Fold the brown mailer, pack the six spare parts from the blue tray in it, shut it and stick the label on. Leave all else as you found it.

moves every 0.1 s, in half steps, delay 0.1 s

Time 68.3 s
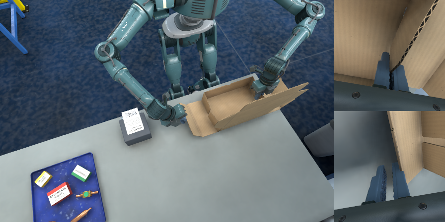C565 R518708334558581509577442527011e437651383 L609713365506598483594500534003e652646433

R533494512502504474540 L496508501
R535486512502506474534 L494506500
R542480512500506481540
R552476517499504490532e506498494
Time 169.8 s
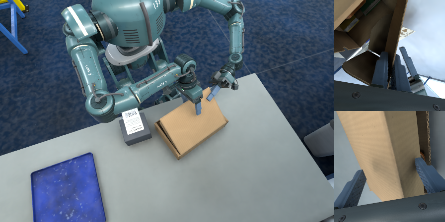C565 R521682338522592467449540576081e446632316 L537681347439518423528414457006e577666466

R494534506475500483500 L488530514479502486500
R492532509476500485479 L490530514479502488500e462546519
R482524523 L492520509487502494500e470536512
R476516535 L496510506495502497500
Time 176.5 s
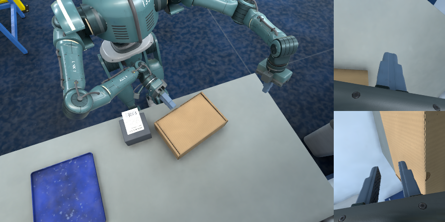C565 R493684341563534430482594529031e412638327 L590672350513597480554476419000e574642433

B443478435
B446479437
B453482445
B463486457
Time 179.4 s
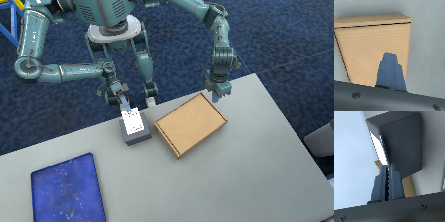C565 R452698342547533418489594531002e367644360 L544672341508597477534476409000e547642425

hold
R493480517
R493450532
R510418537e506454492
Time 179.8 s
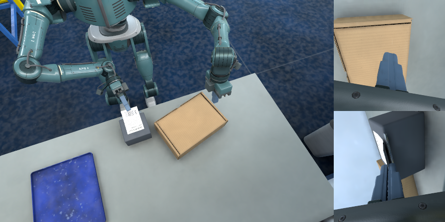C565 R451694345547533418489594532000e366642360 L544673341508597478534476409000e547642425

R538398515e527444491
R573410493501496502500e547450495
R600434478503492501500e561458499
R616466469504488501500
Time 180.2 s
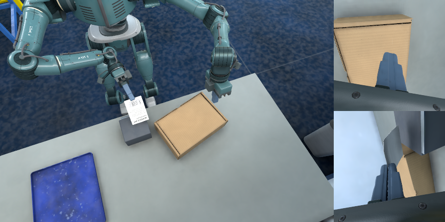C565 R465676345548535420487594533000e375631358 L544672341508597478534476409000e547642425

R626492466504484501500
R627508465505480503500
R627510465505478503500e580502518
R626510466505480503500e581500524
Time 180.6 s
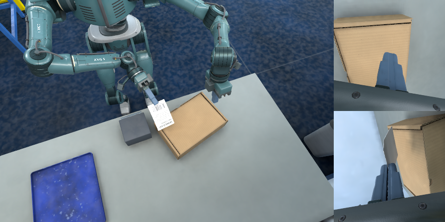C565 R491676337557538428482592534000e390631361 L544672341508597478534476409000e547642425

R618508468505480503500e578502527
R597508475505484503500
R572506481503488501500
R541504489502492499500
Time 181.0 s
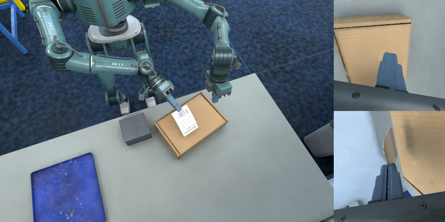C565 R510677332564542435477591535000e402632366 L544672341508597478534476409000e547643425

hold
hold
hold
hold
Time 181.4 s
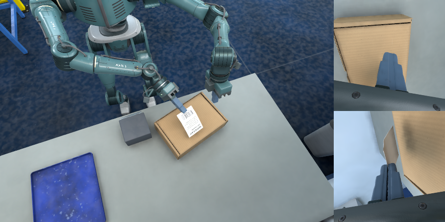C565 R513677331565542437476591535000e406633367 L544672341508597477534476409000e547643425

hold
R502502499
hold
hold
hold
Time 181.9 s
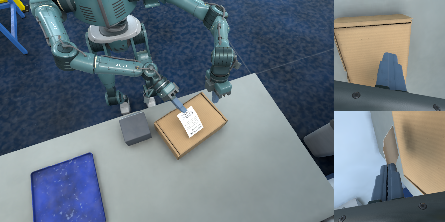C565 R514677331565542437476591535000e406633368 L544672341508597477534476409000e547643425

R499524503497502499500 L479508473
R498546507 L457516445
R492560513 L435524416
R486556515 L427530404
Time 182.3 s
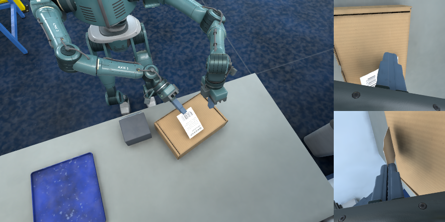C565 R513684332565541436477591534000e407637368 L538675334508597478534476409000e544643420

R487550517 L426546406
R490542514e499524504 L436560420
R496526508e501512504 L463570451
R499510504e505504503 L488570483
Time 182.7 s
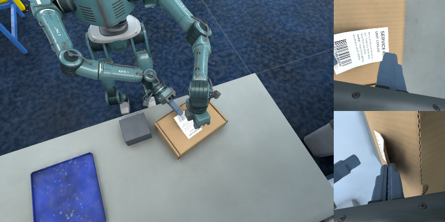C565 R511694335565541436477591534000e406644369 L524685316508597478534477409000e528644403

L500556500
L500540500
L500532500
L500528500
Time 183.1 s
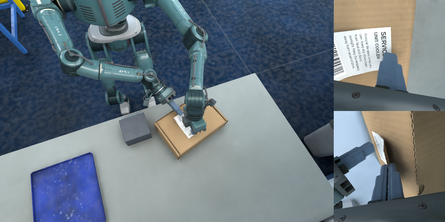C565 R511694335565541436477591534000e406644369 L523696315508597477534476409000e525649402

L501518502
hold
hold
R500502500500500500510 L500512500
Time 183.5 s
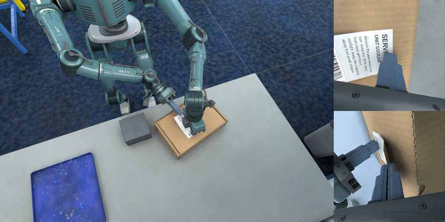C565 R511694335565540436477591534000e406644369 L523697315508597477534475409000e525649402

R496500501500500500509 L500514500
R477494507
R452484509500500500540
R429470494500500500540
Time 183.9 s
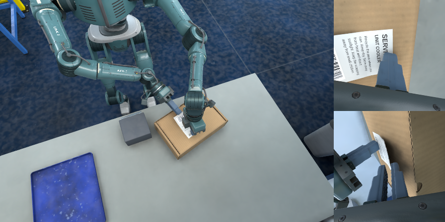C565 R506692337565540436477591534013e401643366 L523697315508597477534475409000e525650402

R413460471500500500540e412462461
R405452459500500500539e402450464
R401452461e403448473 L500510500
R404452464 L500494500
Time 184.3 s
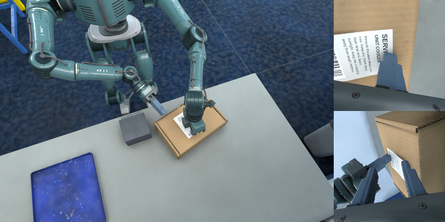C565 R487683331565540436477591533048e382634359 L523697315508597477534476409000e525649402

R409456466 L497480505
R426462473 L486478521
R445470480 L475492540
R471484488 L479518532
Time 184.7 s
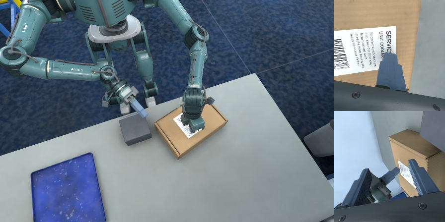C565 R471675325565540436477591534060e365627358 L520695319508597477534476409000e528650405

L492532513
L498526501
L500508500
R500502500 L500492500
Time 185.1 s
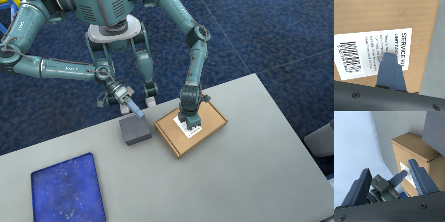C565 R469674325565540436477591534060e364626358 L519698321508597477534475409000e529652407

L497478503
L486478521
L473494540
L479518532e518512522
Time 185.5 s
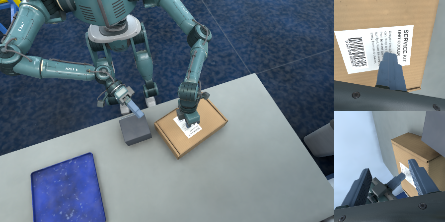C565 R469674325565540436477591534060e363626358 L517694324508597477534476409000e530652408

L491530511
L500526500
L500508500
L500492500
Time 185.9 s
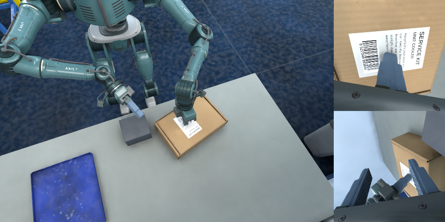C565 R469674325565540436477591534060e363626358 L515698326508597477534475409000e532654411

L497476503
L484476522
L473492540
L479518532
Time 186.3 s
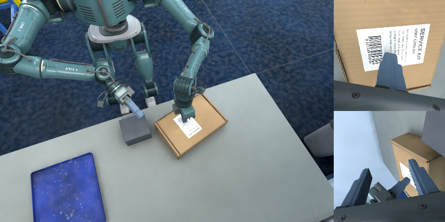C565 R469674325565540436477591534060e363626358 L512695331508597477534476409000e535654413

L492530513
L499526503
hold
hold
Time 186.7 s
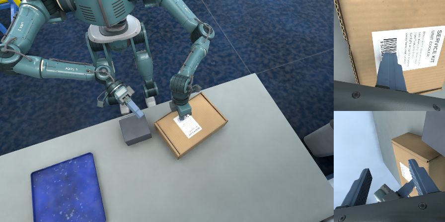C565 R469674325565540436477591534060e363626358 L511698332508597477534476409000e535656414

hold
R496490495 L503474501
R489480491e488478502 L509442508500500500540
R486472488e486472502 L536422534500498500540
R484474490 L566430567500500500540
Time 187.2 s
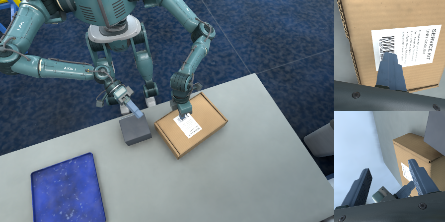C565 R468671324565540436477591534060e362623359 L513690334508597477534476409006e538652416

R487474492 L585444586500500500540
R487476492 L591458593500500500540
R486476490 L592462596
R486478490 L592462596
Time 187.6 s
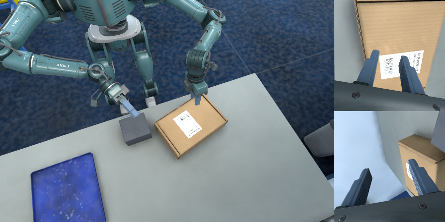C565 R465666322565540436477591534060e358619359 L530679352508597477534475409042e551647436

R489478493 L592462594
R489478491 L588464589
R489478491 L573470575
R489480493 L551478555
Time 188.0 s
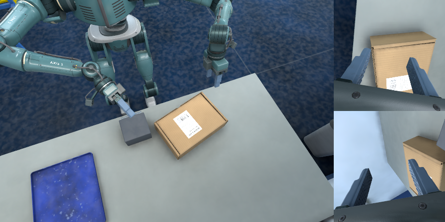C565 R463662320565540436477591534060e356616360 L547673369508597477534475409059e557640452

R494488496 L528488529
hold
L503500501
hold
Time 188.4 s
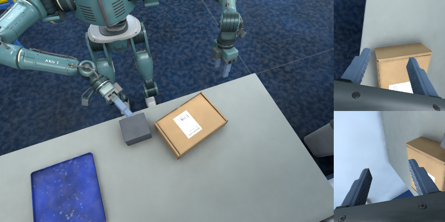C565 R461659319565540436477591534060e355614361 L554670376508597477534476409059e558636461

hold
hold
hold
hold
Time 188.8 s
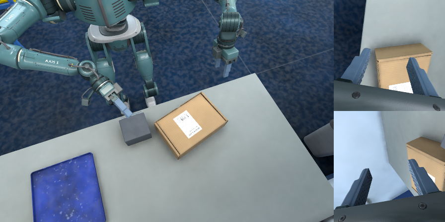C565 R461659319565540436477591534060e355614361 L554670376508597477534476409059e558636461

hold
hold
hold
hold
